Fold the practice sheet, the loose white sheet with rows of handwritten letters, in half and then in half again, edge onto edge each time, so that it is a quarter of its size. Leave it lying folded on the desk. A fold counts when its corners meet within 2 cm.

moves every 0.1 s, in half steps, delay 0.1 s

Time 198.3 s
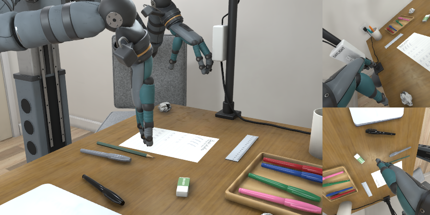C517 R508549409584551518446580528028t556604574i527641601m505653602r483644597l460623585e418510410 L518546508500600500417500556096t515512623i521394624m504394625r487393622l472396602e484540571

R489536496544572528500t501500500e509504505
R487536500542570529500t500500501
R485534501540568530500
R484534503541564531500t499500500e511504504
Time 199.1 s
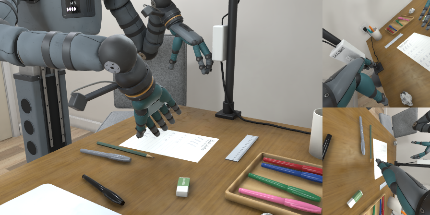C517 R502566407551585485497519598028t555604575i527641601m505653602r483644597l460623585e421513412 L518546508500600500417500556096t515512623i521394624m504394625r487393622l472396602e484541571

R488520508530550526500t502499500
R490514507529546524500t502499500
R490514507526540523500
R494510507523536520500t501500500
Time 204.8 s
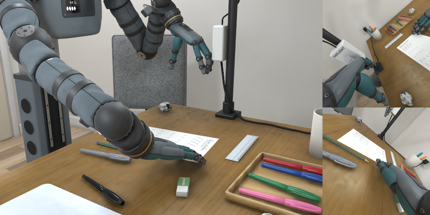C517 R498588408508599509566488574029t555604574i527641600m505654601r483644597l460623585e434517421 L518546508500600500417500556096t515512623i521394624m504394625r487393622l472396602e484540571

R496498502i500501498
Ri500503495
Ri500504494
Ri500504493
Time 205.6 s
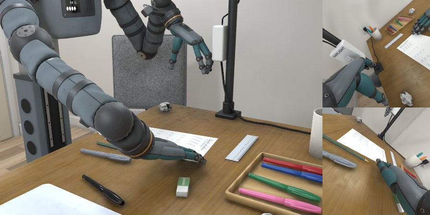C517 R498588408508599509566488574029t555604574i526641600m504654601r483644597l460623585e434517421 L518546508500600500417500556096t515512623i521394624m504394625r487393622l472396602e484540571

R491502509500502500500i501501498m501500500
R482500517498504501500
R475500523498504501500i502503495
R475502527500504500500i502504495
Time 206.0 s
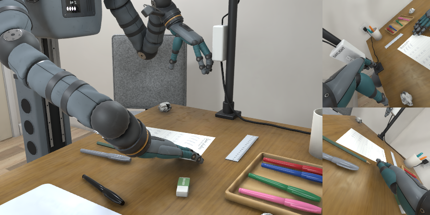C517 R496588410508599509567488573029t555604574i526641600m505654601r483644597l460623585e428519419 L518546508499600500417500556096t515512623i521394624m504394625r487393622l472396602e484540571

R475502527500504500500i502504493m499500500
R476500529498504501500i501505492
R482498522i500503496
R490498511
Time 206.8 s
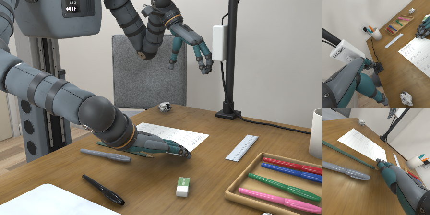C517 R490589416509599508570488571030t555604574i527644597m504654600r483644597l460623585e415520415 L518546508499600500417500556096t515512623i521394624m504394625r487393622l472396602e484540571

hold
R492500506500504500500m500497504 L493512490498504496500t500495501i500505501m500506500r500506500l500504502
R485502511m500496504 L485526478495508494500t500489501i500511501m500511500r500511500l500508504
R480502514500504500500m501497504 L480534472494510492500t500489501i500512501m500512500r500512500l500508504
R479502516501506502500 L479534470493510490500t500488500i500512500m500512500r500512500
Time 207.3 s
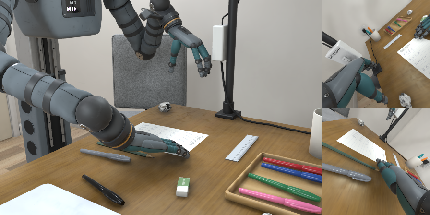C517 R489588417509599509571487569030t555604574i527644597m504653601r483644597l460623585e412520415 L517549505502600498419502558092t515507624i521400625m504399625r488399622l472400604e482541572

R479502516499506503500 L479534470491512491500t500488500i500511500m500512500r500512500l501506503
R480502518498506501500 L477532471491512491500t500488500i500511500m500512500r500512500l501510503
R479502521498506501500 L477524473490512489500t500493500i500506500r500507500
R477502522499506503500 L473518475488512488500t500491500i500504500m500502500r500505500l500509501
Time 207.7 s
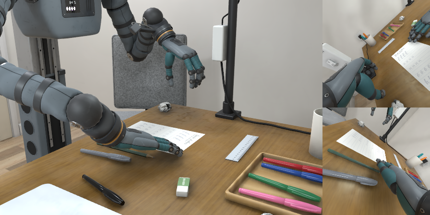C517 R485588420509599509574487566030t555604574i527644597m504653601r483644597l460623585e405520414 L513555499507599493424510564065t515493624i521414626m504413625r488413622l472407608e474543575

R475502523501506502500 L469518481487512486500t500499500m500502500r500502500l500502500
R475502523500506500500 L465518488485512487500t500497500i500504500m500504500r500504500l500504500
R475502523498506501500 L460518490484512485500t500493499i500505499m500503499l500503500
R475502523499506503500 L456516492483510483500t501478496i500512498m500506499
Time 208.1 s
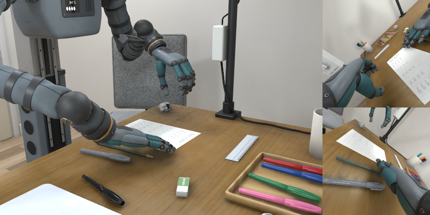C517 R480588425510599508577487562029t555604574i527644597m504653602r483644597l460623585e399519413 L506560493517597482433525570052t515486624i521420626m504419625r488420622l473416609e465542580

R474502521499506503500 L454514495482508484500t500499500i500501500m500501500
R475504523499506503500m502498503 L452512501480508485500t500506501
R475504523498508501500 L451512503480508485500
R473504523500508500500 L452512505482506484500i500498500
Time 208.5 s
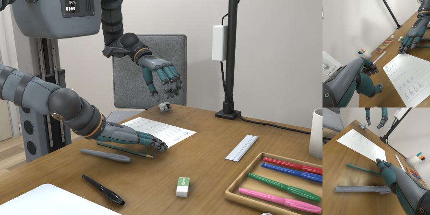C517 R476588428510599508580487558030t555604574i527644597m504653602r483644597l460623585e393517413 L498563491525592470440539570036t515476623i521426625m504423625r488422622l473419609e450538588

R473502523501506502500 L451510508482504484500
R475502523499506503500m501496504 L450510510480504485500
R476502520499506503500 L450508512480502485500
R478502519499506503500m500496505 L450508515482502486500
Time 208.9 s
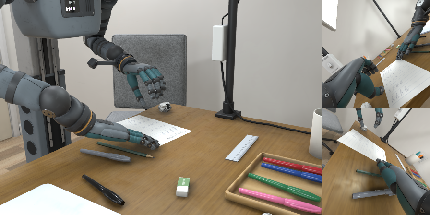C517 R470589434511599507584487553030t555604574i527644597m505654601r483644597l460623585e388514413 L486565492535582454450558564046t515484624i521423625m504422625r488422622l473419609e429531589

R479504516499506503500 L449508518485502487500
R480504518499506503500 L449508519484500490500
R480504518499504503500m501496504 L450506521484500490500e446458461
R480502518499504503500m501496504 L452504520483500488500e484474503
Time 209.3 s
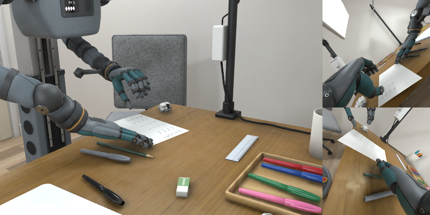C517 R466589437511599507587487548030t555604574i527644597m504655601r483644597l460623585e384512413 L475567496542572445456569557046t515484624i521423625m504422625r488422622l473419609e405519577

R481502516499504503500 L455504521486500489500e520490543
R484502514499504503500m501495505 L460506523489500492500e534498555
R491502509 L477504517494500496500
L494502505e509502509
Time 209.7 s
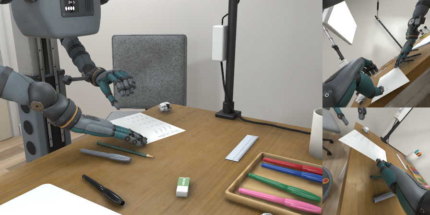C517 R462589440512599507588487545030t555604574i527644597m504654602r483644597l460623585e381510413 L465568500548562438462578549046t515484624i521423625m504422625r488422622l473419609e407515583

L500500500500500500500
hold
L501500502
L501502502
R498506501e505496502 Le505498496
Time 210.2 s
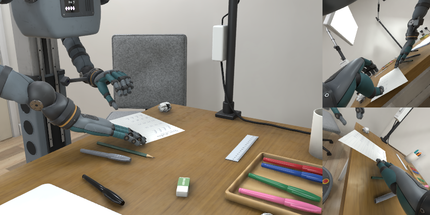C517 R462588441512599507588487545030t555604574i527644596m504653602r483644597l460623585e381510413 L464568501548562438462579549046t515484624i521423625m504422625r488422622l473419609e407515584

Re509490505 Le506492493
Re510488507 Le508490489
Re510488507 Le508490489
Re512486507 Le509488487
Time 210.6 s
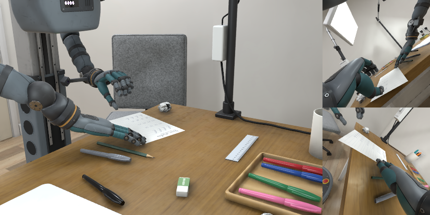C517 R462588441512599507588487545030t555604574i527644596m504653602r483644597l460623585e382508414 L464568501548562438462579549046t515484624i521423625m504422625r488422622l473419609e409514583

Re512486507 Le509488487
R499504498e511488508 Le510488489
Re508490507 Le509490491
Rm501497504e507492506 Le506492493
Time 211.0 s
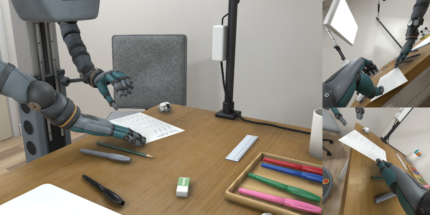C517 R462588441512599507588487545030t555604574i527644596m504653602r483644597l460623585e384505415 L464568500548561438462579548046t515484624i521423625m504422625r488422622l473419609e411511581

R498502501 L501498502
hold
hold
hold
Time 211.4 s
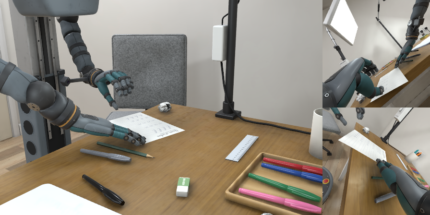C517 R462588441511599507588487545030t555604574i527644596m505654602r483644597l460623585e385504416 L465568500548561438462579548046t515484624i521423625m504422625r488422622l473419609e411510580

L500508500497500499500
Rm500496504 L500518500496498497500e513514494
L502522499496498497500
Rm500496504 L502522499496498497500e519520493
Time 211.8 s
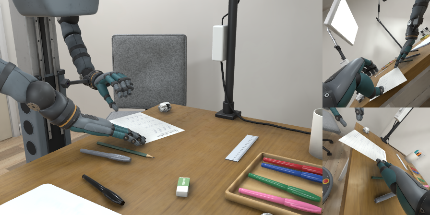C517 R462588441511599507588487545030t555604574i527644596m505653602r483644597l460623585e385504416 L465570500549560437463580547046t515484624i521423625m504422625r488422622l473419609e412511579

L503524496496498497500
L503526496496500495500
L503522496496500495500e522524490
L505520496496500497500
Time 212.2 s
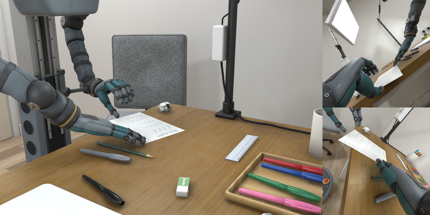C517 R462588441511599507588487545030t555604574i527645596m505653602r483644597l460623585e385504416 L465575499551557436465582544046t515484624i521423625m504422625r488422622l473419609e416516576

L508520494495500498500e522524490
L508518489494500496500
L508514489496500495500e524520489
L507512490496500497500
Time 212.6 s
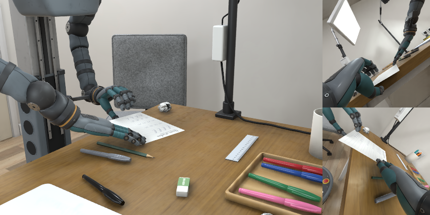C517 R462588441511599507588487545030t555604574i527645596m504653602r483644597l460623585e385504416 L467579498553553434467585541046t515484624i521423625m504422625r488422622l473419609e421522574

L505508497
L502502499
hold
hold
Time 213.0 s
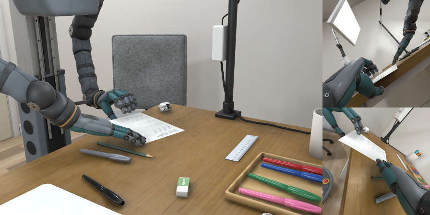C517 R462588441511599507588487545030t555604574i527645596m504653602r483644597l460623585e385504416 L468581496554551433468586540046t515484624i521423625m504422625r488422622l473419609e424524572

hold
hold
L499500503
hold
L500500504
Rm500496505
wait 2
Lt500495500i500504500m500505500r500505500l500504500
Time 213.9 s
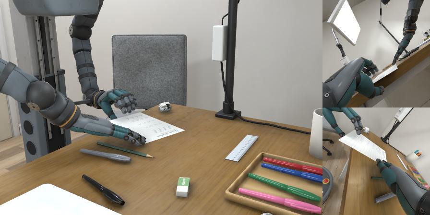C517 R462588441511599507588487545030t555604574i527645596m504653602r483644597l460623585e385504416 L468581496554551433468586540046t515484624i521423625m504422625r488422622l473419609e424524572

Rm500496504
Lt500495500i500505500m500505500r500505500
Lt500496500i500504500m500505500r500505500l500504500
Lt500496500i500504500m500505500r500505500l500504500
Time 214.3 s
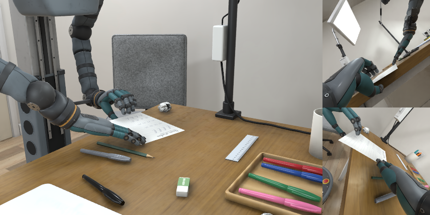C517 R462588441511599507588487545030t555604574i527645596m504653602r483644597l460623585e385504416 L468581496554551433468586540037t515479624i521427625m504428625r488427622l473423609e424524572

Lt500496500i500504500m500505500r500505500l500504500
Lt500496500i500504500m500505500r500505500l500504500
Lt500496500i500504500m500505500r500505500l500504500
Lt500495500i500504500m500505500r500505500l500505500
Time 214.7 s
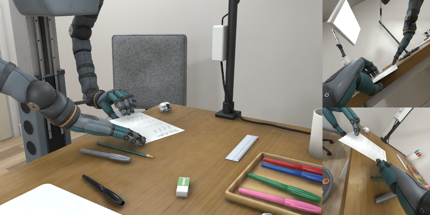C517 R462588441511599507588487545030t555604574i527645596m504653602r483644597l460623585e385504416 L468581496554551433468586540028t515475625i521432625m504433625r488433622l473428609e424524572

Lt499495500i500504500m500505500r500505500l500505500
Lt499495500i500504500m500505500r500505500l500505500
Lt500495500i500504500m500505500r500505500l500505500
Lt500495500i500504500m500505500r500505500l500506500
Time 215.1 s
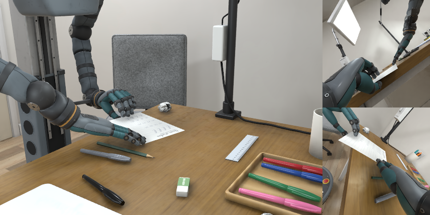C517 R462588441511599507588487545030t555604574i527645596m504653602r483644597l460623585e385504416 L468581496554551433468586540015t515468625i521437625m504440625r488440622l472435609e424524572

Lt500495500i500504500m500505500r500505500l500506500
Lt500495500i500505500m500505500r500505500l500506500
Lt500495500i500505500m500505500r500505500l500506500
Lt500495500i500505500m500505500r500506500l500506500
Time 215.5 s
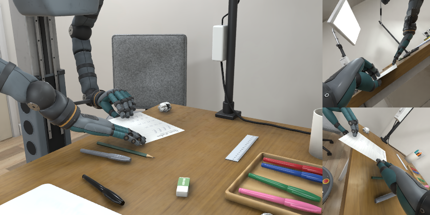C517 R462588441511599507588487545030t555604574i527645596m504653602r483644597l460623585e385504416 L468581496554551433468586540005t515463625i521442625m504446625r488445622l472441610e424524572

Lt500495500i500505500m500506500r500506500l500506500
Rm500497504 Lt500493500i500506500m500506500l501506500
Li500507499m500502499
L500502500t500497499i500508498r500502499
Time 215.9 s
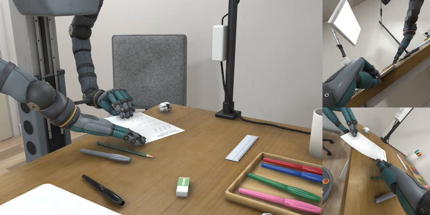C517 R462588441511599507588487545030t555604574i527645596m504654602r483644597l460623585e385504416 L468580496554551433468586540000t515461626i521445626m504448627r487451622l472449610e424523573

L501500502t501488496i499508497m501507497
Rm500497503 L501498502t501482494i499511496m501510496
L501498502t501478493i499512496m501510496
Rm500496503 L501498502
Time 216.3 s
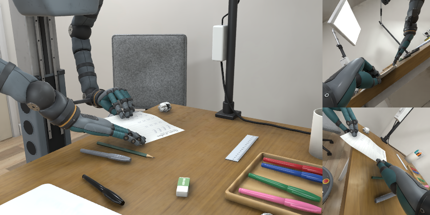C517 R462588441511599507588487545030t555604574i527645596m504654602r483644597l460623585e385504416 L468580496554551433468586540000t515460626i521448626m504448627r487452622l473451610e423523573

L499498503
Lt501478493
hold
L501500502
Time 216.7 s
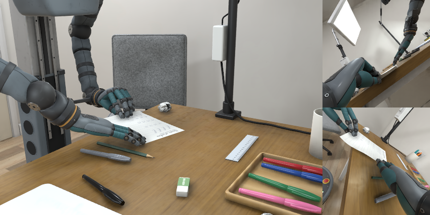C517 R462588441511599507588487545030t555604574i527645596m504653601r483644597l460623585e385504416 L468579496554551433468586540000t516460626i523448626m504448628r487453622l473451610e423523573

hold
hold
Rm501497504 L504488498505502506500e502490523
L506476495510504513500
R500502500m500496505 L508472494511506515500
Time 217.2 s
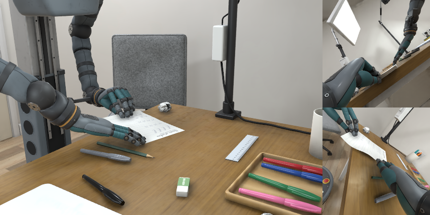C517 R462589441511599507588487545030t555604574i527645596m504653601r483644597l460623585e385504416 L468578496552553434466585542000t516459626i523448626m504448628r487453622l473451610e423522575

L508474494509506515500
L510474493509506515500
L510476493511504515500
L510478493511504515500
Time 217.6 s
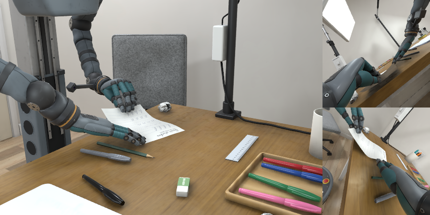C517 R462588441511599507588487545030t555604574i527645596m504653602r483644597l460623585e385504416 L469573494542564436459576550000t516459626i523448626m504448628r487453622l473451610e422517582

L509480491511506515500
L511480490513506514500
L509482491515504513500
L511484490513504514500
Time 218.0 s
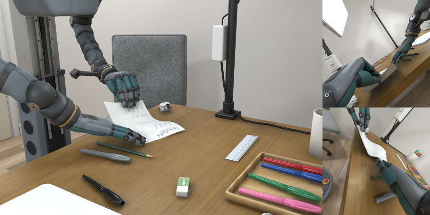C517 R462588441512599507588487545030t555604574i527645596m504653602r483644597l460623585e385504416 L471569492532575442453566559000t516459626i523448626m504448628r487453622l473451610e422515585

Rm500497504 L513484490513504514500
L513484490514504511500
L510486489514504511500
L510488489516504510500
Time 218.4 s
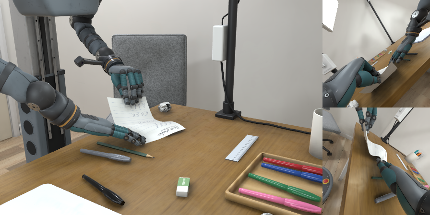C517 R462588441511599507588487545030t555604574i527645596m504654602r483644597l460623585e385504416 L473566490523583449449554567000t516459626i523448626m504448628r487453622l473451610e422515584

L510488489516502510500
L512486488516502510500
L510486489517502512500
Rm500496504 L510486489516500510500e512524470
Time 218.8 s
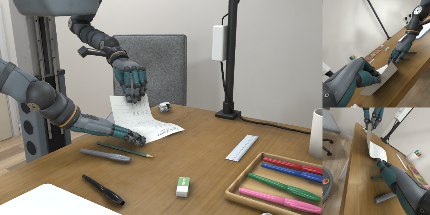C517 R462588441512599507588487545030t555604574i527645596m504654602r483644597l460623585e385504416 L475563488515590458447543573000t516459626i523448626m504448628r487453622l473451610e422518580

L510488489518500509500e523528474
L512490488518500509500e530530470
L512488488518500509500e534532469
L510490489518500509500e539532466
